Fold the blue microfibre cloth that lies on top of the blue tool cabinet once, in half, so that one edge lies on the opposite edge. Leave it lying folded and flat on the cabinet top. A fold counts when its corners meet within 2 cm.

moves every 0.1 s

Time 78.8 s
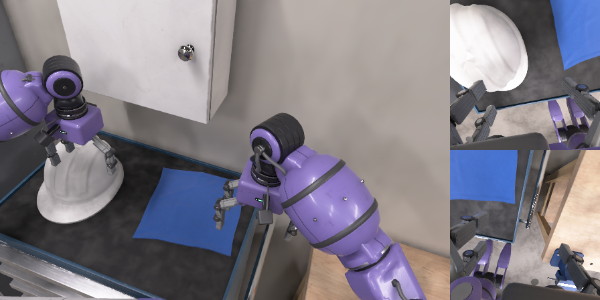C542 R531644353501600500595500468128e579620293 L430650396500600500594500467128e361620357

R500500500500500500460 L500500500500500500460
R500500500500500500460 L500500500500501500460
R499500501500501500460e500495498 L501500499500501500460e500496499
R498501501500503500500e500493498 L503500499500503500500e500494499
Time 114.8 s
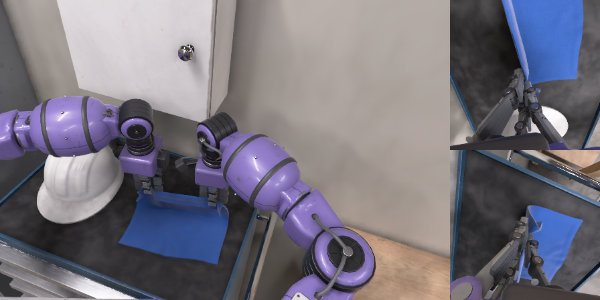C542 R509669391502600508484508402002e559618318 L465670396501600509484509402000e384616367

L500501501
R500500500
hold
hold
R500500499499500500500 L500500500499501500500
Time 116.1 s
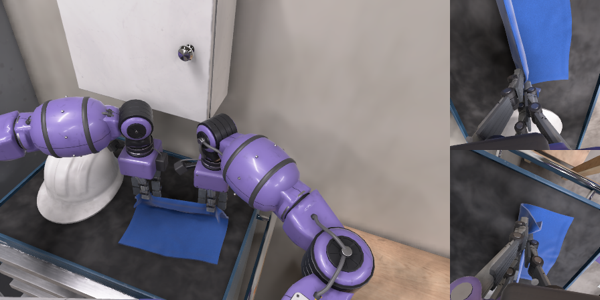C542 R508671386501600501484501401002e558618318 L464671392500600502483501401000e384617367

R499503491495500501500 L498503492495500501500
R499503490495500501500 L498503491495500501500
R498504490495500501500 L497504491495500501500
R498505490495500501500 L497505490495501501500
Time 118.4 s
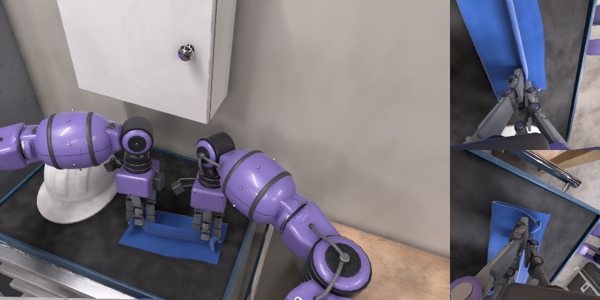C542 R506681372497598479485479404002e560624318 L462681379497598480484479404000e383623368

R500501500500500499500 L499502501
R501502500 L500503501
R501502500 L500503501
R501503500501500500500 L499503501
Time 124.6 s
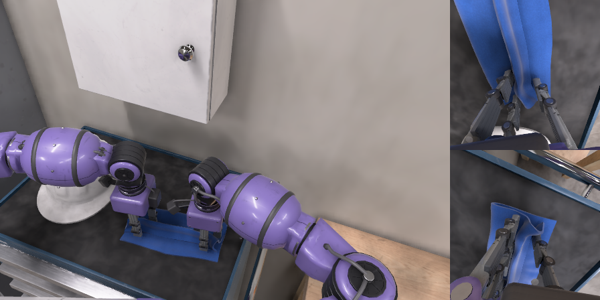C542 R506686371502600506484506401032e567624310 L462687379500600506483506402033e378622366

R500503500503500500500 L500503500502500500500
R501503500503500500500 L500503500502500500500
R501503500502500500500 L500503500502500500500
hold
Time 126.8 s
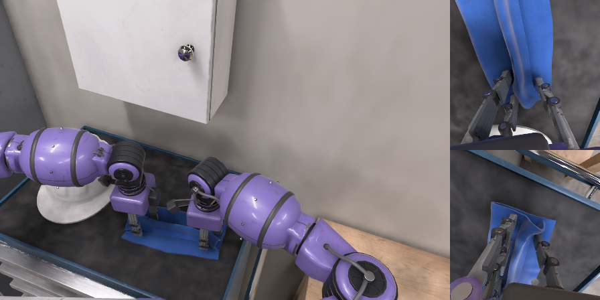C542 R506686373502600507485508401042e567624310 L462686380501600508484508402043e378622366

R501496501 L500496501
R500498500499500500500
R500499500 L500499500
hold
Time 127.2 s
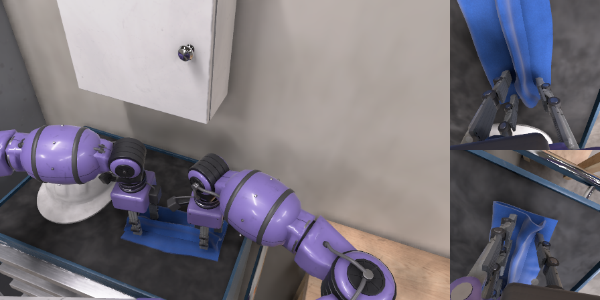C542 R506684373502600506485506401043e567624311 L462685380500600507484507401043e378622366

hold
R500500500500500500460 L500500500500500500460
R500500500500500500460 L500500500500500500460
R500500500500500500460 L500500500500500500460
hold
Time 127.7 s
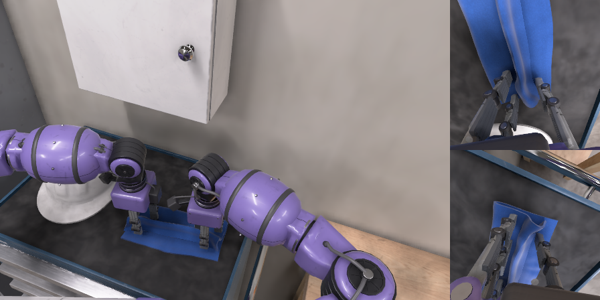C542 R506684373502600506485506401043e567624311 L462685381500600507484507401036e378622366

L500501500500500500490
R500501500500500500465 L500501500500500500490
hold
hold
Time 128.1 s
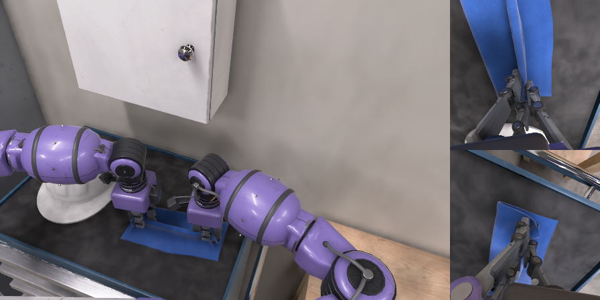C542 R506685373502600506485506401000e567624311 L462685381500600507484507401011e378622366

R500500500 L500500500500500500495
hold
hold
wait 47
R500499500 L500499501
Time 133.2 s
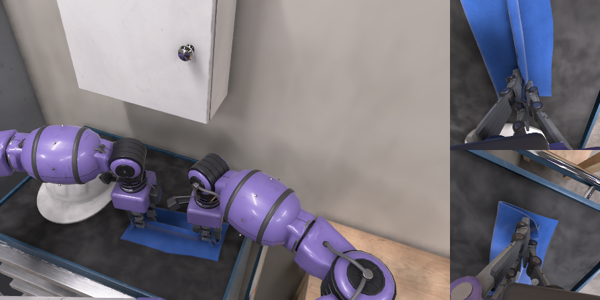C542 R506685373502600506485506401000e567624311 L462685381500600507484507401002e378622366

R500498500500501501500 L500498501
R500497501 L500496501
R501495501 L500494502
R500493502 L500493502
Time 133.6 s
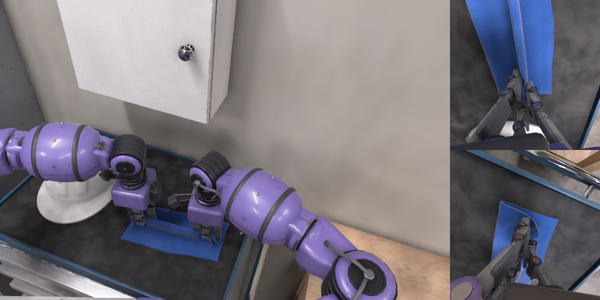C542 R506683373501600506484506402000e567623311 L462683381500600507484507401002e378621366

R500491502 L500491502
R501490503 L500490503
R501489504 L500489504
R501489505 L500489506
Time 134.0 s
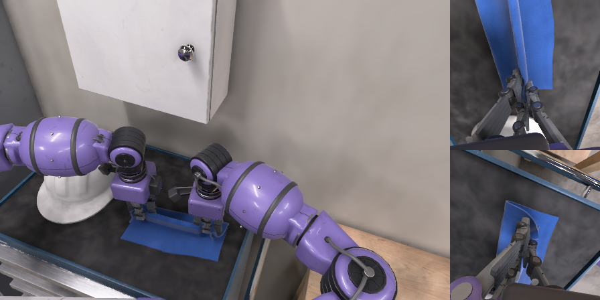C542 R507678375501600506484506402000e566621311 L462678383500600507484507402002e378620366

R501489506 L500488507
R502489508501500500500 L501488509
R502488510 L502489511501501500500
R503489512501500499500 L502490513
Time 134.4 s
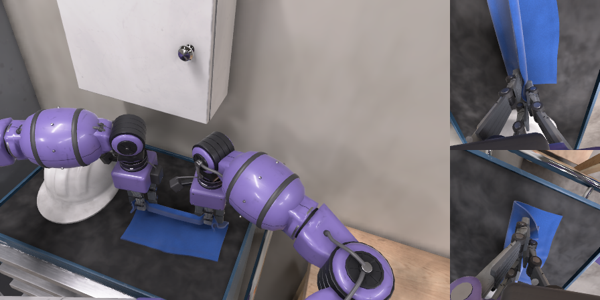C542 R507673379501600507484507402000e564619312 L463673387501600507483507402002e380618366

R503491514501500499500 L502491515502500500500
R503494516502500500500 L502494516
R503496517503500500500 L503497516502500500500
R503499517503500499500 L503499516503500499500
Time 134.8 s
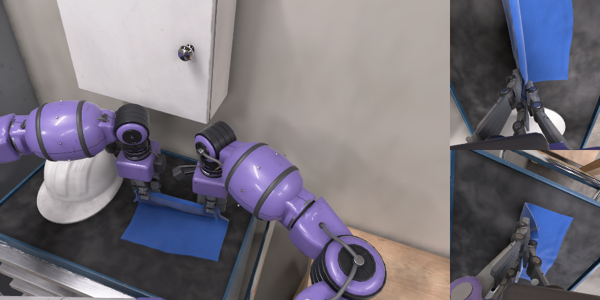C542 R508670386501599510483510402000e562619315 L464671394501600510483510402002e382617366

R504502516503500499500 L503502516503500499500
R503506515503499499500 L502506516504500499500
R504509515504500499500 L503509514504500500500
R504510514504500499500 L503511513504500500500
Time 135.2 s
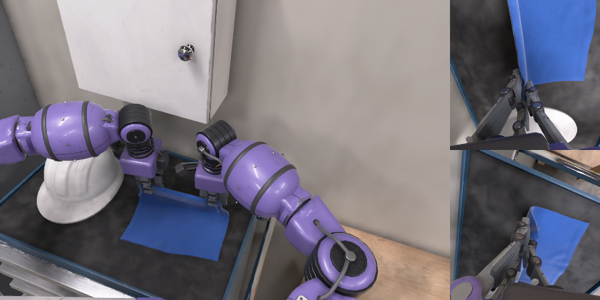C542 R510673393503599515484515402000e560620317 L465674401502599515484515402002e383619367

R503511512504500499500 L503512513504500499500
R502512512504500499500 L502511512504500499500
R502511511504500499500 L501511511504500499500
R502510510504500499500 L501510510504500499500e499501500
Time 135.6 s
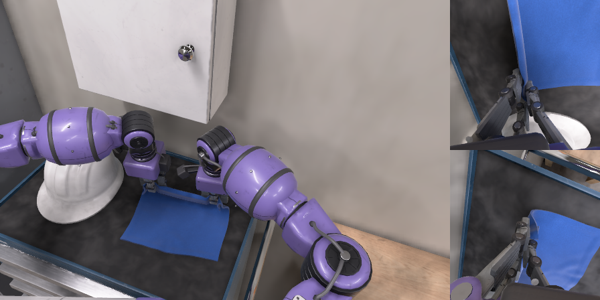C542 R510678398504598520484521403000e559623318 L466679406503598520484520403002e384622368

R502510509503500499500 L501510510503500499500
R501510508503500500500 L501508509503500500500
R501508508503500500500 L501508508503500500500
R502508506502500500500 L501507507503500499500
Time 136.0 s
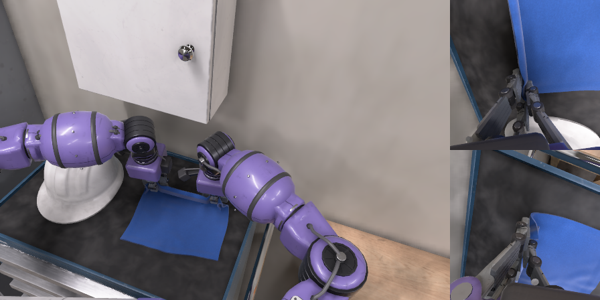C542 R511682402504597524484524404000e559626319 L466683410503597524484525404002e384623368

R501506506502500499500 L501506507
R501505505502500499500 L501505506502500500500
R501504504502500500500 L500504504
R501503502 L500503502
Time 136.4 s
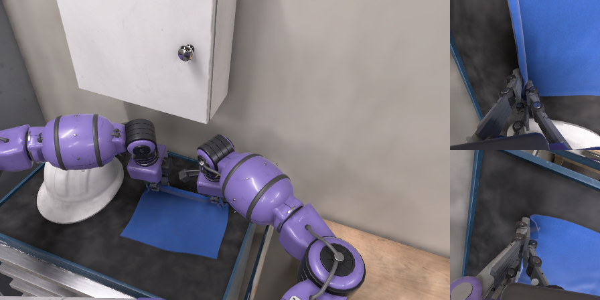C542 R511685404504596527484527405000e559627319 L467685412504596527484527405002e385624368

hold
R501501500 L500501501501500500500
hold
L500500500
R500500500
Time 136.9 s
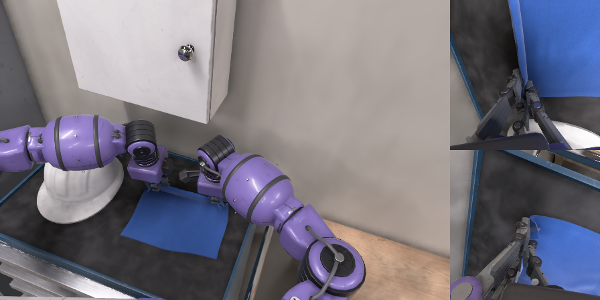C542 R511685404504596527484527405000e559628319 L467685413504596527484528405002e385624368

R500500500500500500540 L500500500500500500540
R500499501501500499540 L500499501500500500540
R500499501501500499540 L500499501500499500540
R500499501500500500540 L500499501501499500540
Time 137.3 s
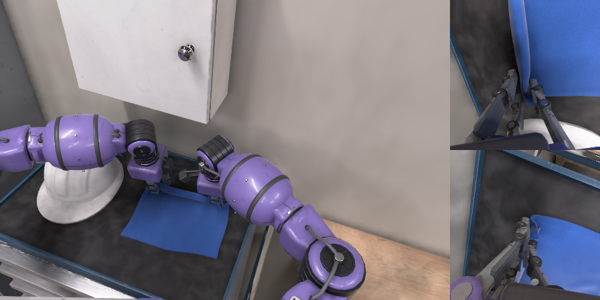C542 R511685404505596528484528405002e559627319 L467685413504596528485528405029e385624368

R500498501500500500540 L501499501
R500498501501499500539 L501498501
R500499501
R501499501 L500499501
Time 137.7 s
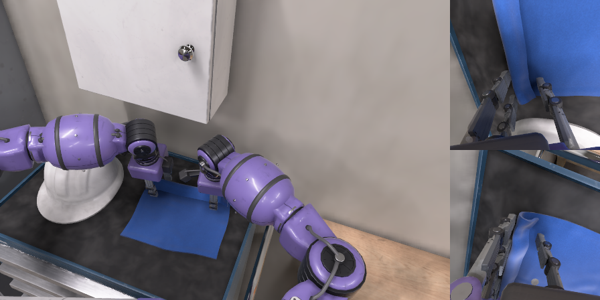C542 R512684405505596528485529405046e559627319 L467684413504596528485528405046e385624368

L500499501501500499500
R500499501
hold
hold
hold
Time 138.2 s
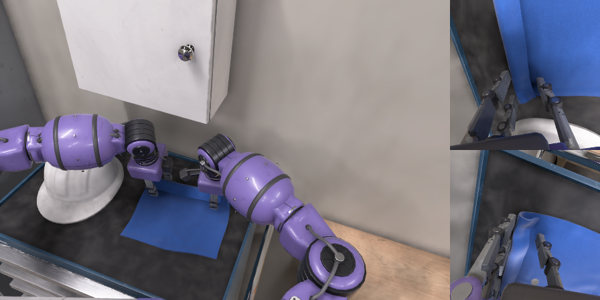C542 R512684405505596528485529405046e559627319 L467684413504596529485529406046e384624368

R500500500501501499500 L500500501500501501500
R500499501
R500499503 L500500502501501500500
R500500504501500500500 L500501504
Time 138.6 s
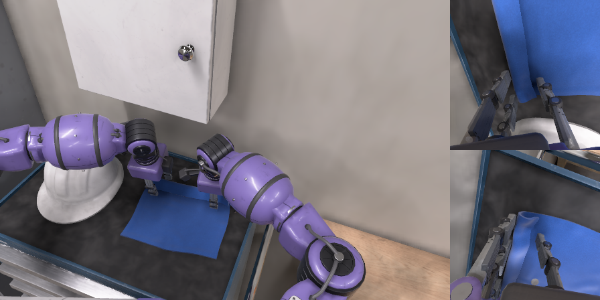C542 R512683406506595529485530406046e558627319 L467684414504595530484530406046e385624368

R500501505 L500501505501500500500
R501500506502500500500 L501500505502500500500
R501500507503500499500 L502499506502500499500
R502499507503500499500e499497501 L502499507503500499500
